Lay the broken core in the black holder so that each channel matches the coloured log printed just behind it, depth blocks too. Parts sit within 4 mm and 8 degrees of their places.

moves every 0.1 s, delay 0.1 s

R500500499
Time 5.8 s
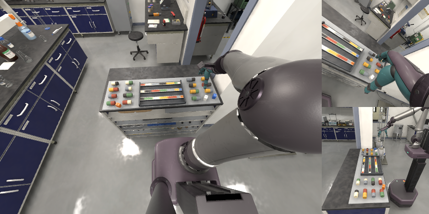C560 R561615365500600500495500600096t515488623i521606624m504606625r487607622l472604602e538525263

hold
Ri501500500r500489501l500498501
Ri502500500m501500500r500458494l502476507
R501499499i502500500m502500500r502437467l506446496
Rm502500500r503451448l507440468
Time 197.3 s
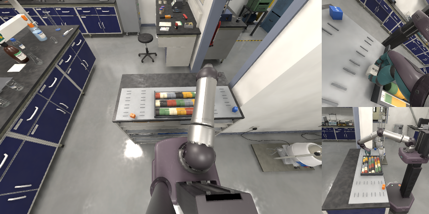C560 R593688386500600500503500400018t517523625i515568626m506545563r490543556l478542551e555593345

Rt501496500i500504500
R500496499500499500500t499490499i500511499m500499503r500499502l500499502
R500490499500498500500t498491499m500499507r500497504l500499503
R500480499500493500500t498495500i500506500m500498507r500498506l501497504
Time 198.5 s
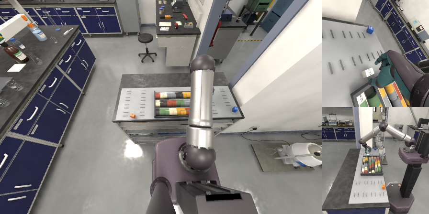C560 R593679386499600500571501430032t515515624i515579625m506544574r490540566l478539559e543574340

R500499499500452499500
R500499499500452499500
R501499499500452500500
R501500499501452500500e499479484
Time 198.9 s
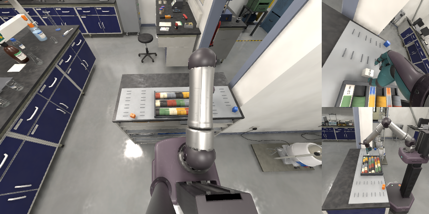C560 R594679386500600500598500481032t515515624i515579625m506544574r490540566l478539559e538564335

R501500499501452500500
R500500499501452500500
R500499499500452500500
R501499499500453500500
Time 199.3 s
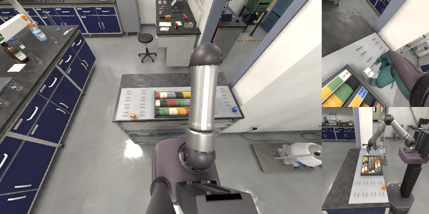C560 R594678386500600500592500539032t515515624i515579625m506544574r490540566l478539559e537557330

R501499499500453500500
R501499499501453501500e492511510
R501500499501452501500
R501499499501452501500
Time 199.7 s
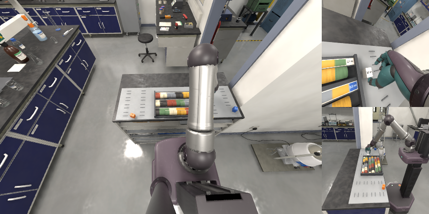C560 R594678387500600499555500583032t515515624i515579625m506544574r490540566l478539559e536558330

R503499499501453500500
R503499499501457500500
R502500499501463501500
R501500499500473501500
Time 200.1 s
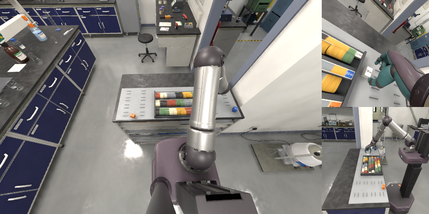C560 R594679386501600500503500600032t515515624i515579625m506544574r490540566l478539559e542561333

R501500499500483501500
R501499499500491500500
hold
hold
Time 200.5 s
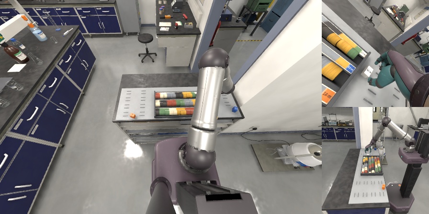C560 R594679386500600500482500598032t515515624i515579625m506544574r490540566l478539559e548564333

hold
R500500500501503500500i501499500
R499500500501506501500t500507500i501493500m500500499r500500499l501500499
R497501500501512501500t500503500i500497500m500500501r500500501l501500500
R496504499500516500500t500508499i500492499m500500499r500500499l500500499
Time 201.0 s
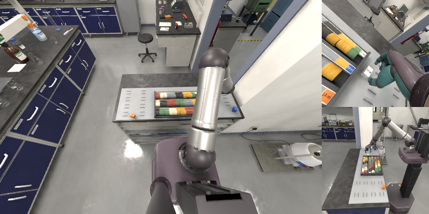C560 R594679386500600500484500599029t515516624i515577625m506544574r490540566l479539559e548563333

R497510499500515500500t500499500i500501500m500500501r500500501l500500501
R498515499500511500500
R499519499500506500500
R499519499t500498500
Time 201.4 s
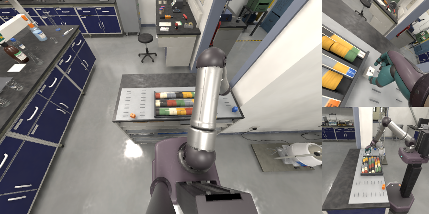C560 R593682387499600501501499600025t515519624i515575625m506544574r490540566l479539560e546564334

R499515499
R500509499
hold
hold
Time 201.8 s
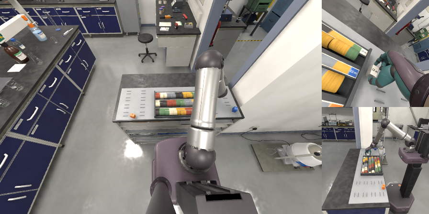C560 R593688387499600500504500600027t515517624i515576625m506544575r490540566l479539560e546567336

R500500499
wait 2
Rt500506500i500495500
Rt500512500i500489500
Rt500512500i500489500
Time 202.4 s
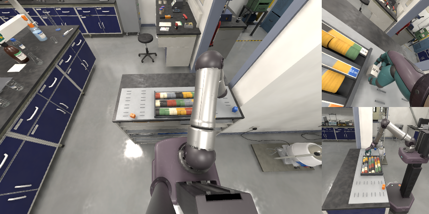C560 R593688387499600500503500600026t515518624i515575625m506544575r490540566l479539560e546568336

Rt500503499i500497499m500500499r500500499l500500499
Rt501513496i502486496m500500497r500500497l500500498
Rt503525492i504475491l500500497
R500498499t503529490i504472489m500500497r500500497
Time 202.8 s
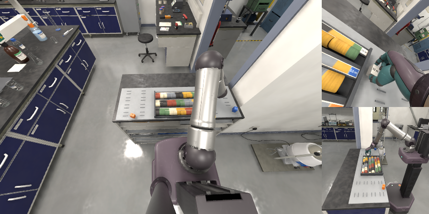C560 R593688387499600500503500600018t515524624i515569625m506544573r490540565l479539559e546568336

R500496499t503530490i504470489m500500497r500500497l501501498
R500490499m500500497r500500497l501501498e494496498
R499483499500500499500i505471489m500500497r500500497l501501498e491490494
R493471501500499499500t503531489m500500497r500500497l500500498e487481488
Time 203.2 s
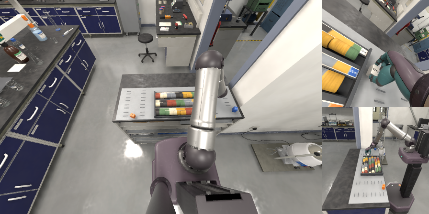C560 R593687386499600500504500600016t515524624i515568625m507544569r490540561l479540556e546567336

R484464503500498499500
R470469507500496500500m500500497r500501497l500500498
R458483509500494500500
R463494508m500500497l500501498
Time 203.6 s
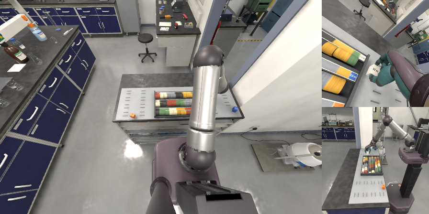C560 R588676388500600501501499600016t515525624i515568625m507544566r490541558l479540553e540559331

R476500505499497500500
Rt502530489m500501498r499501499
R497501500
hold
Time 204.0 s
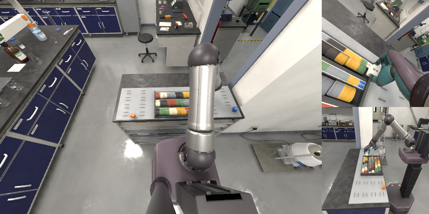C560 R578675390501600500497500600016t515525624i515568625m507544563r490542557l478541552e536557329

hold
hold
hold
R500501499501499501500
R500503499501498501500
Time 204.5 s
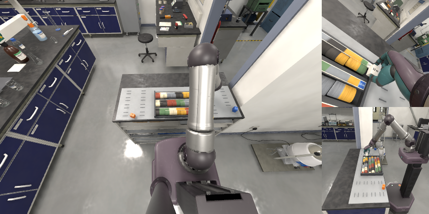C560 R578675390500600500497500600017t515525624i515568625m507545562r490542556l478541551e536557329

R501505499
R500506499
R500507499
R500507499
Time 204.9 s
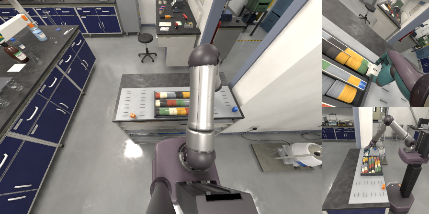C560 R578677390500600500495500600017t515525624i515568625m507545562r490542556l478541551e537558330

R500506499
R500506499
R500506499
R501507499
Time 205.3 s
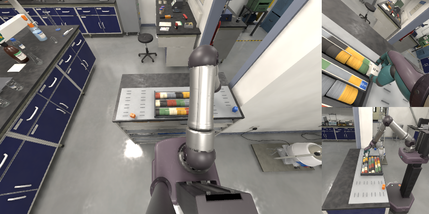C560 R578680390500600500495500600017t515525624i515568625m507545562r490542556l478541551e537560332

R501507499
R501506499
R500506499
R500506499
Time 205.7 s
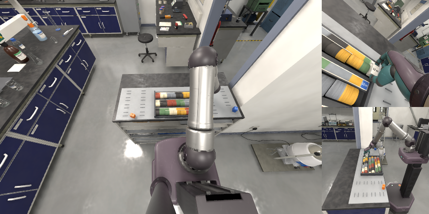C560 R578682390500600500495500600017t515525624i515568625m507545562r490542556l478541551e537562333

R500507499
R500506499
R500505499
R500503499
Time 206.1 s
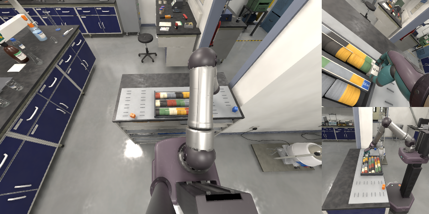C560 R578685390500600500495500600017t515525624i515568625m507545562r490542556l478541551e538563334

R500502499
hold
hold
hold
Rt502523493i504478493r500501499
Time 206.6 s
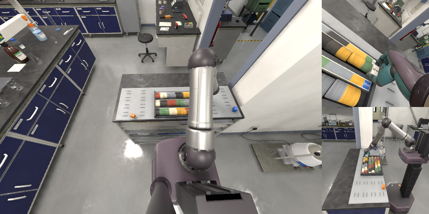C560 R578686390500600500495499600017t515525624i515568625m507545562r490542556l478541551e538564335

Rt500508498i501492498r500501500
Rt500499500i499501500r500499500
R500498499t500497500i499503500r500499500
R500493499t500495500i500504500
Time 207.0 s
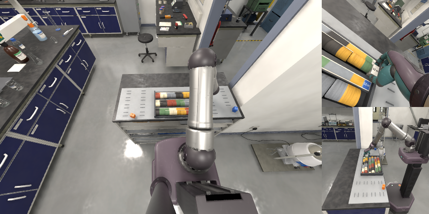C560 R578686390500600500495500600020t514523624i515570625m507545562r490542556l478542551e538564335

R501486498t500490500i500510500m500499505r500500503l500499501
R506475496500501499500t500492500i500507500m500498507r500499503l501498506
R514469493500502499500t500496500m500499508r500499507
R527474487500504500500m500500506l500499502
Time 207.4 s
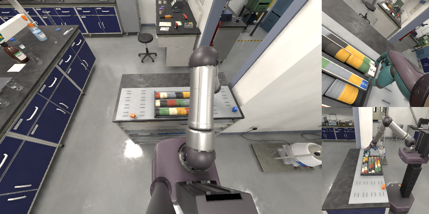C560 R579680390500600501495499600032t514514624i515579625m507543568r490541559l479540555e538561333

R540485481500506500500t501501500m500500505r500500504l500500502e514495496
R551495476500508500500r500500502
R558499473500509500500r500500502
R561500471500509500500l500500502
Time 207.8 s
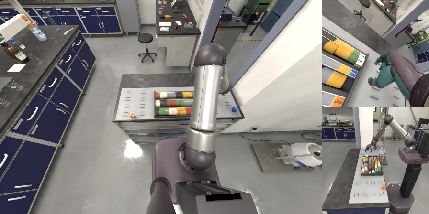C560 R593675384500600500503499600031t515515624i515579625m507543574r490540565l478539558e542558330

R562499470500510500500r500500501
R561499471500510500500
R561499471500510500500
R561500471500509500500
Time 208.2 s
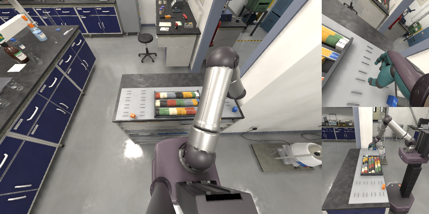C560 R615675374500600500515500599031t515515624i515579625m507543574r490540566l478539559e553561330

R561500471500509500500
R560500471500509500500
R559500472500509500500
R552503475500508500500
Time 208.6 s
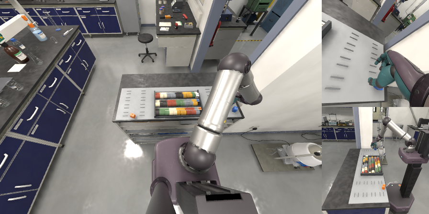C560 R636675364500600500526500597031t515515624i515579625m507543574r490540566l478539560e566565330

R543507479500507500500
R528508485
R516507491500503499500
R506503496
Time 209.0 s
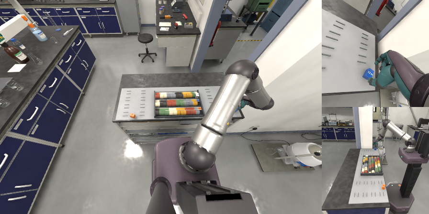C560 R650678358499600500533500595031t515515624i515579625m507543574r490540566l478539560e576571328

hold
hold
hold
R499501499501502500500t500503500i500497500l501500500
R498504498501503500500t500510499i501490499m500500498r500500498l501500499
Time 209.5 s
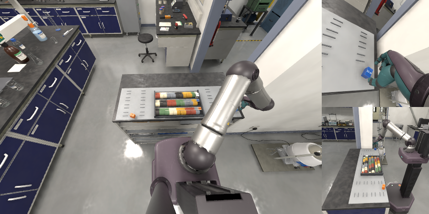C560 R652679357500600500534500594031t515515624i515579625m507543574r490540566l478539560e577572328

R497510498500505500500t500504500i500496500m499500500r500499500l501500500
R497515498500505500500t500499500i500501500r500500501
R498518499t500496501m500500501r500500501l500500501
R498519499
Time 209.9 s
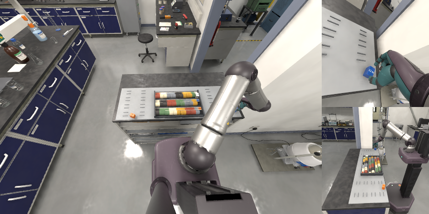C560 R651683357500600500539500592025t515519624i515575625m506543574r490540566l479539559e577573329

R499515499
R499510499e501509504
hold
hold
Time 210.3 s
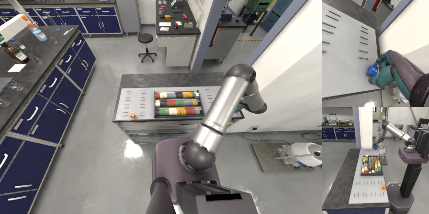C560 R651688357500600500539500592027t515517625i515576625m506543574r490540566l479539560e578577330

hold
hold
Rt500513500i500489500
hold
Rt500506500i500490500
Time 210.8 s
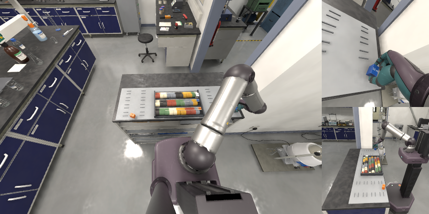C560 R651688357500600500539500592019t515523625i515571625m506543574r490540566l479539560e578577330

Rt501506498i501494499
Rt502518495i503483495m500500498r500500498l500500498
Rt503530490i504473490m500500497r500500497
R500498499t503532488i504471488m500500497r500500497l501500497
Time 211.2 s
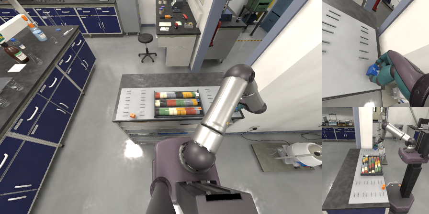C560 R651688357500600500539500592016t515525625i516569626m506543573r490540565l479539559e578577330

R500496499t503533488i505470488m500500497r500500497
R499490499m500500497r500500497l501501497
R498482499m500500497r500500497
R494468500500499499500m500500497r500500497l500500498
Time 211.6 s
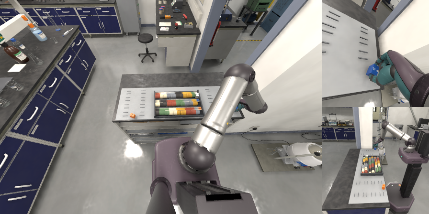C560 R651686357500600500540500592015t515525624i516569625m507543569r490540561l479540555e578577330

R488458501500498500500i504469488m500500497r500501497l500500498
R475463504500496500500
R463476506500494500500m500500497r500501498l500501498
R450490508500491500500
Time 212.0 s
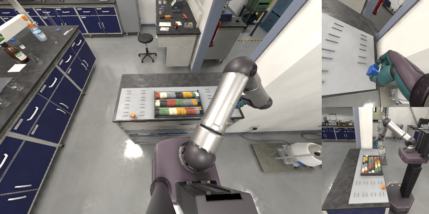C560 R646674358500600501537499593016t515525624i514569625m507543565r490541558l479540553e572568328

R443496509500490500500
R438499510500489500500m500501499r499501499l500501499
R437499510500489500500
R437499510500489500500
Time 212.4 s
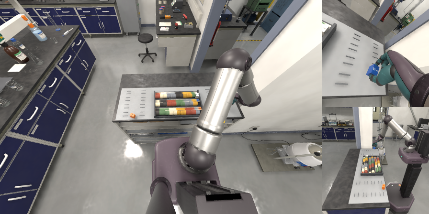C560 R626673362501600501525499597016t515525624i515569625m507544563r490541557l478542552e562560327

R437499510499489501500m500501500r500502499e467485497
R437500510499489501500e467487497
R438500510500489500500
R439500510500489500500
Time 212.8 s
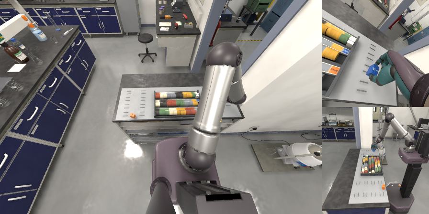C560 R604673365500600500512500599016t515525624i515569625m507545563r490543556l478542551e550555326

R441501509500489500500
R448504508500491501500
R458507506500492501500
R472507504
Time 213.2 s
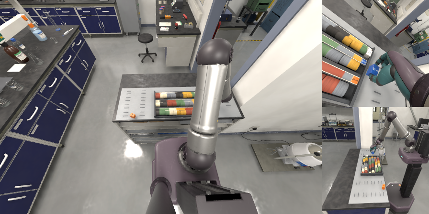C560 R585674369501600500500500600016t515525624i515569625m507545563r490543556l478542551e541551324

R485506502500497500500
R494503500
hold
hold
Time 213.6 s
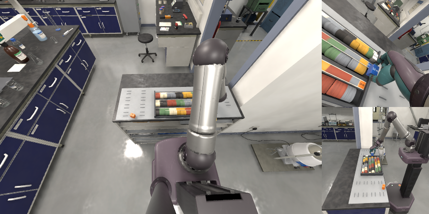C560 R579676370501600500496500600016t515525624i515569625m507545563r490543556l478542551e538551324

hold
R500500499
R501501499
R501503499500500501500
R501505500
R500507499
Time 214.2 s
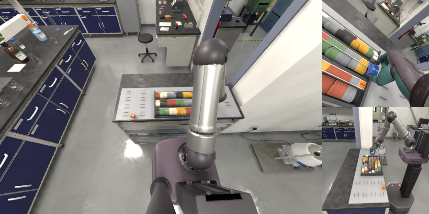C560 R579676370500600500496500600016t515525624i515569625m507545563r490543556l478542551e538551325

R500507499
R500506499
R500506499
R500506499
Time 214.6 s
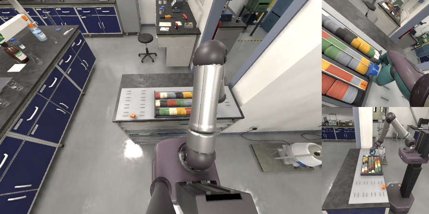C560 R579679370500600500496500600016t515525624i515569625m507545563r490543556l478542551e539553326

R500507499
R501507499
R501506499
R501506499
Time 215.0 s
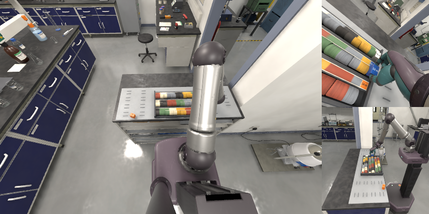C560 R579681370500600500496500600016t515525624i515569625m507545563r490543556l478542551e539555328

R500506499e498508506
R500507499
R500506499
R500506499
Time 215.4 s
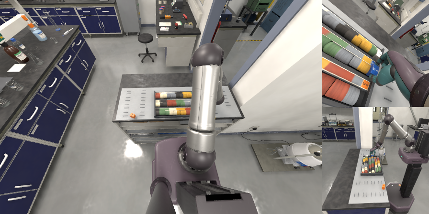C560 R579684370500600500496500600016t515525624i515569625m507545563r490543556l478542551e539558330

R500505499
R500504499
hold
hold
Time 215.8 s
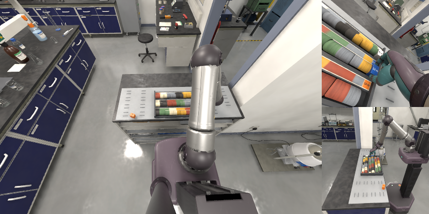C560 R579686370500600500496500600016t515525624i515569625m507545563r490543556l478542551e539559331

R500500499
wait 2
Rt501517496i502484496
Rt499500500i500499500
Rt500498500i500502500
R500498499t500496500i500504500
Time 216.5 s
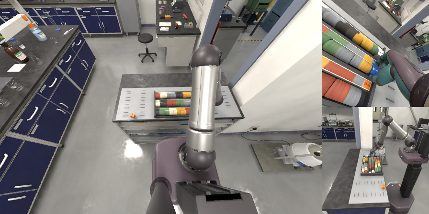C560 R579686370500600500496500600018t515524625i515569625m507545563r490543556l478542551e539560332

R500492499t500490500i500510500m500499503r500499502l500499501
R499484499t500490500i500510500m500499507r500496504l500500503
R493473497500503499500t500494500i500504500m500498507r500499505l500499503
R484466495500506499500t500499500m500500506r500499503l501497504
